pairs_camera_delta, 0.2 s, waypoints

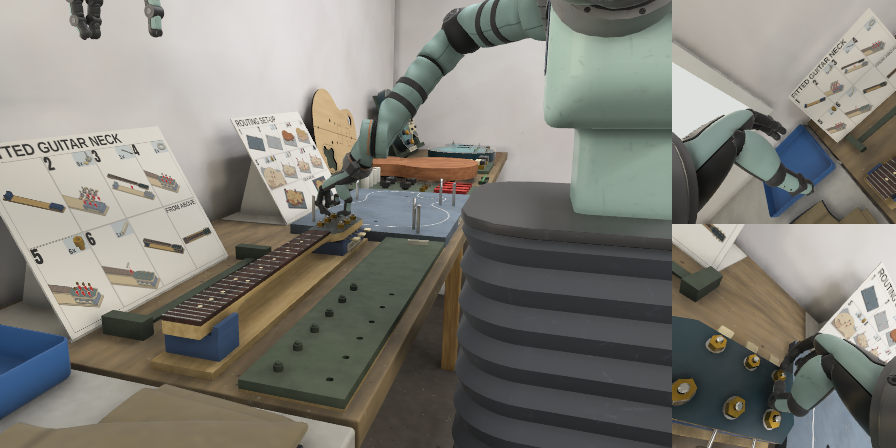R -5 -15 1244, 0 97 24, -80 -14 58, 8, tips 12 24 91, 17 51 92, 6 37 53. L -227 -209 599, 0 97 24, 94 8 -32, 70, tips 12 2 105, 18 -80 105, 3 -81 105. Base. Camera 329, 0 -97 -24

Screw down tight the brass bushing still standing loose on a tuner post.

R: position x=+0 y=+0 z=+0 grip=-2 thumb thumb_x=+2 thumb_y=+2 thumb_z=+0 index index_x=-2 index_y=+1 index_z=-1 middle middle_x=-1 middle_y=-1 middle_z=+7 | L: position x=+0 y=+0 z=+0 thumb thumb_x=+0 thumb_y=+0 thumb_z=+0 index index_x=+0 index_y=+0 index_z=+0 middle middle_x=+0 middle_y=+0 middle_z=+0 | base forward=+0 left=+0 turn_left=+0.0
